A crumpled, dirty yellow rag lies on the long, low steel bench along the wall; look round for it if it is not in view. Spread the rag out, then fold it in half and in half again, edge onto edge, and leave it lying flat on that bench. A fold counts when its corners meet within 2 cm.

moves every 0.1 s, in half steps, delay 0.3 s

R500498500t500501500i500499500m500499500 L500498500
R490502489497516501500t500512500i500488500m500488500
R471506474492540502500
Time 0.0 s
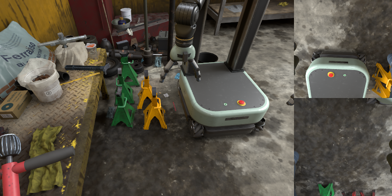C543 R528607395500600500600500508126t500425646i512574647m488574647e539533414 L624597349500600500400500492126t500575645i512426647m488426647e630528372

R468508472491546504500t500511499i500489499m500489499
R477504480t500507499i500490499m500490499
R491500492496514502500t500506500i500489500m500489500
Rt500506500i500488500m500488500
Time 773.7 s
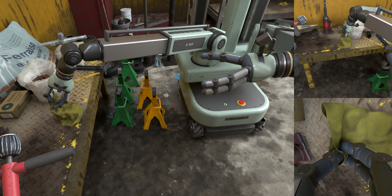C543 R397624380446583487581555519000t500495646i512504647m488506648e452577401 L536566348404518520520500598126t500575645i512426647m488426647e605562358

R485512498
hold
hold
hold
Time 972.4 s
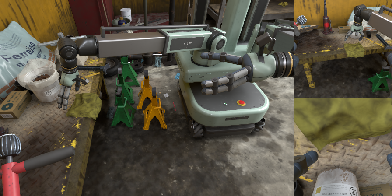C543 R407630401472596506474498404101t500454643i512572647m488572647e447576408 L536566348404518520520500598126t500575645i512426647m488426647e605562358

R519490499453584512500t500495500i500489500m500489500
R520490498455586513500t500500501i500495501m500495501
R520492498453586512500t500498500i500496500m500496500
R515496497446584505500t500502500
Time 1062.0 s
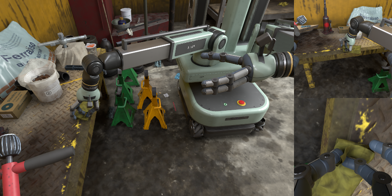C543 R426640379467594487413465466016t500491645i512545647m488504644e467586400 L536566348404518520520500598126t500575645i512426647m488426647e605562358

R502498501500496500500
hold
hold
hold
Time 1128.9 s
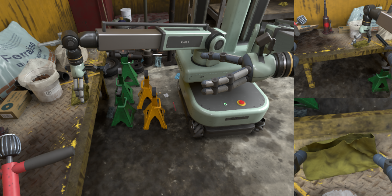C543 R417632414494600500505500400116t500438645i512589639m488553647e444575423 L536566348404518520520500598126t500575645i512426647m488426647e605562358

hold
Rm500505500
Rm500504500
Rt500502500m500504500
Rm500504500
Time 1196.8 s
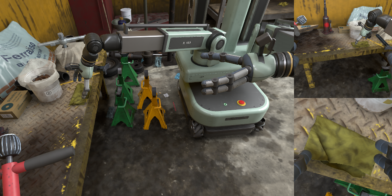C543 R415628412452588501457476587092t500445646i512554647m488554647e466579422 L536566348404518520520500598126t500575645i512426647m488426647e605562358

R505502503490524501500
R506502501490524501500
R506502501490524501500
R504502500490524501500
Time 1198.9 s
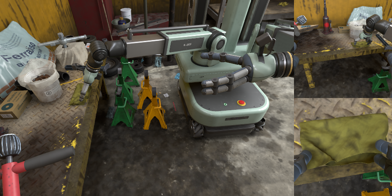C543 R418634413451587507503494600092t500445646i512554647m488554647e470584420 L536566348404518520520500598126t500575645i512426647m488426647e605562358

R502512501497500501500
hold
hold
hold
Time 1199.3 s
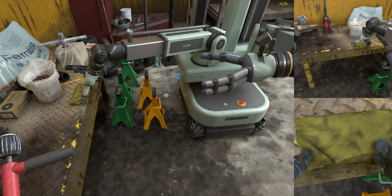C543 R418638413451587507503494600092t500445646i512554647m488554647e470588420 L536566348404518520520500598126t500575645i512426647m488426647e605562358

R498500499
R496500500
R491500499t500501499
R487500499
R485500498
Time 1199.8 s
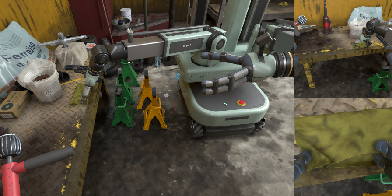C543 R418639413450587505503496600092t500445646i512554647m488554646e470588421 L536566348404518520520500598126t500575645i512426647m488426647e605562358

R482500499
R480500498
R480500498m500499501
R483500497t500500501
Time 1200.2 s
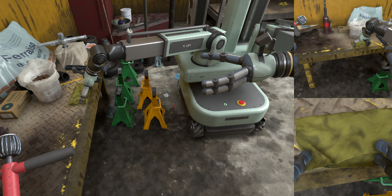C543 R416639413451587505503495600092t500445645i512554647m488555646e468588421 L536566348404518520520500598126t500575645i512426647m488426647e605562358

R487500499m500498501
Rt500499501
R496502500
Rm500498500
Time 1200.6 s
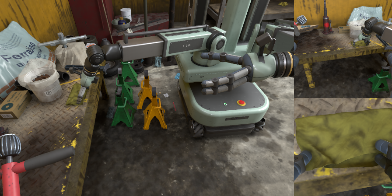C543 R413639413451587506503495600092t500445645i512554647m488555647e465588420 L536566348404518520520500598126t500575645i512426647m488426647e605562358

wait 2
Rm500503500
hold
R501502498503500499500
Rm500503500
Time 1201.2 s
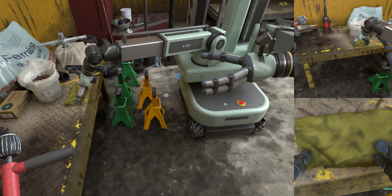C543 R412638413450587505503496600093t500444646i512554647m488555647e464588420 L536566348404518520520500598126t500575645i512426647m488426647e605562358

Rm500503500
Rm500503500
Rm500503500
Rm500503500
Rm500503500
Rm500503500
Rm500503500
Rm500503500
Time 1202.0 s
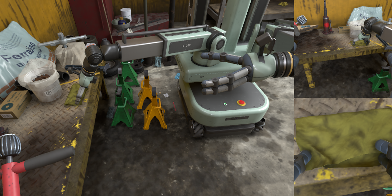C543 R412638413451587506503495600096t500444646i512554647m488561647e464588420 L536566348404518520520500598126t500575645i512426647m488426647e605562358

Rm500503500
Rm500503500
R501500498505500499500m500503500
R501498498511500497500
R500494496517500498500
R500492496523500497500t500501500
R500494496520500498500
hold
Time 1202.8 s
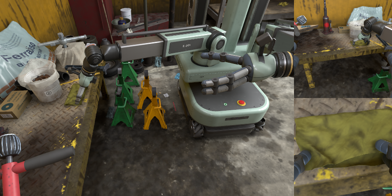C543 R412638413451587507503494600099t500444646i512554647m488568647e464588419 L536566348404518520520500598126t500575645i512426647m488426647e605562358

hold
hold
hold
Rm500496501
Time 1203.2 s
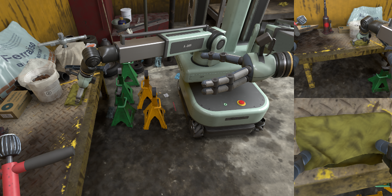C543 R412637412452586515503485599100t500444645i512554647m488568647e463587415 L536566348404518520520500598126t500575645i512426647m488426647e605562358

hold
Rm500496501
Rm500497500
Rm500497500
hold
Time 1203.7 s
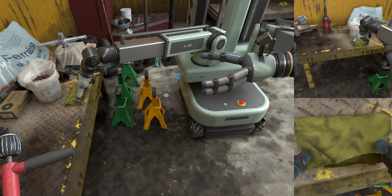C543 R412637412452586515503484599098t500444645i512554647m488564648e463587414 L536566348404518520520500598126t500575645i512426647m488426647e605562358

Rm500497500
Rm500497500
hold
Rm500497500
hold
Rm500497500
hold
Rm500498500
R501504503500500500500m500498499
R501506503495500501500m500498499
R500510504490500501500m500498499
R500512504488500500500m500497500
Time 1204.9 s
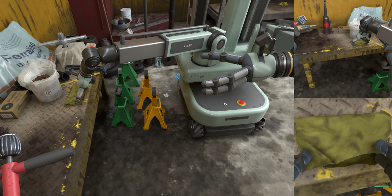C543 R412637412452586515503484599093t500444645i512554647m488556648e463587414 L536566348404518520520500598126t500575645i512426647m488426647e605562358

R500512504488500500500m500497500
R501512503490500501500
R501510503
R502508501497500501500
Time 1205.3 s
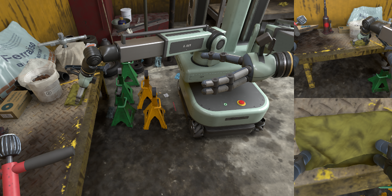C543 R411638412451587510503491600092t500444645i512554647m488553647e464588417 L536566348404518520520500598126t500575645i512426647m488426647e605562358

hold
Rm500499500
Rm500498500
hold
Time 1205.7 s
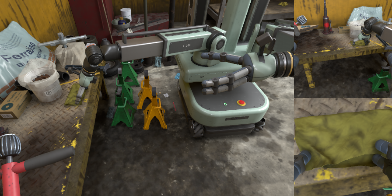C543 R412639413450587506503495600091t500444645i512554647m488551647e464588420 L536566348404518520520500598126t500575645i512426647m488426647e605562358

Rm500505500
Rm500507499
R500506500m500508499
R500506500m500508499
Rm500504500
hold
Rm500501501
Rm500499501
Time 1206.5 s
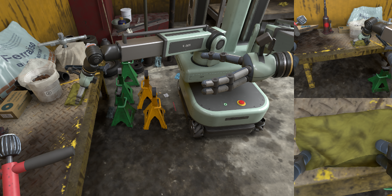C543 R412639413450587505503496600094t500444645i512554647m488558646e464589420 L536566348404518520520500598126t500575645i512426647m488426647e605562358

Rm500498502
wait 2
Rm500500501
Rm500502500
Rm500504500
Rm500506499
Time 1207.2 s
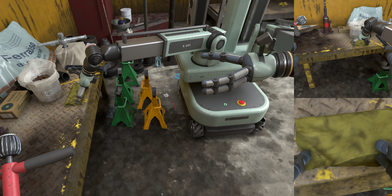C543 R412639413450587506503495600095t500444645i512554647m488559647e464588420 L536566348404518520520500598126t500575645i512426647m488426647e605562358

Rt500498501m500504500
Rm500505499
hold
Rt500497500m500503500
Rt500497500m500501500
Rt500497500m500499500
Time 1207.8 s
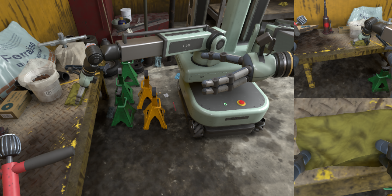C543 R412639413450587505503496600097t500444646i512554647m488562647e464588420 L536566348404518520520500598126t500575645i512426647m488426647e605562358

Rt500497500
Rt500497500m500498500
Rm500499500
Rt500497500
hold
Rt500497500
hold
Rt500497500
hold
R501504498t500497500
R501498498t500497500m500501500
R501490498t500497500
R501478498t500497500
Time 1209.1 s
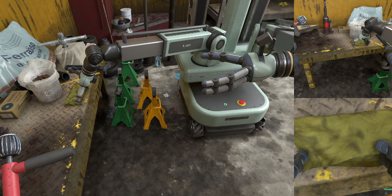C543 R411639413450587505503496600101t500439646i512554647m488562647e464589421 L536566348404518520520500598126t500575645i512426647m488426647e605562358

R501466498503500499500t500497500
R501456498t500497500
R501460498t500497500
R500472500t500497499
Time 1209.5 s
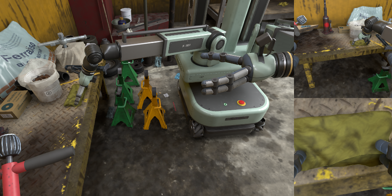C543 R412637413451587506503495600105t500436646i512554647m488563647e464587420 L536566348404518520520500598126t500575645i512426647m488426647e605562358

hold
hold
hold
R502496497500490500500t500507500i500495500m500496500
